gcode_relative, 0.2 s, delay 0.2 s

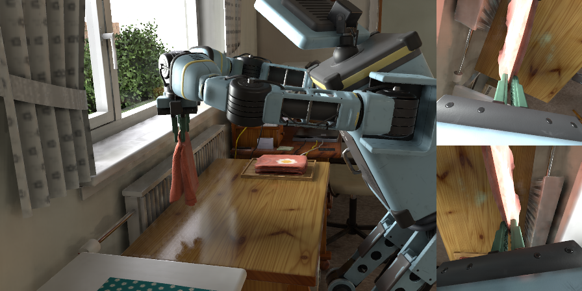R 601 -91 296, 0 1 -100, 100 5 0, 7. L 598 43 297, 0 -2 -100, -100 -4 0, 8. Base. Camera 407 1275 586, 6 -97 -25, -100 -5 -5

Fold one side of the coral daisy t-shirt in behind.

T1 G91 G1 X0.0 Y0.0 Z0.0 A0.0 B0.0 C0.0 S4.9
T2 G91 G1 X0.0 Y0.0 Z0.0 A0.0 B0.0 C0.0 S5.8
M100 (base) -4.7 -14.1 -0.4
